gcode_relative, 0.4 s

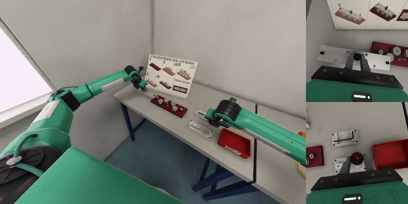R 590 -163 91, 46 -11 -88, -24 -97 0, 39. L 731 348 96, 48 -13 -87, -27 -96 0, 21. Base. Camera 134 32 579, 68 27 -68, 37 -93 0

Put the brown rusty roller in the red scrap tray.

T1 G91 G1 X-33.2 Y-100.4 Z-10.9 A0.1 B-0.1 C0.1 S0.0
T2 G91 G1 X-0.2 Y-0.3 Z0.2 A0.0 B0.0 C0.0 S0.3
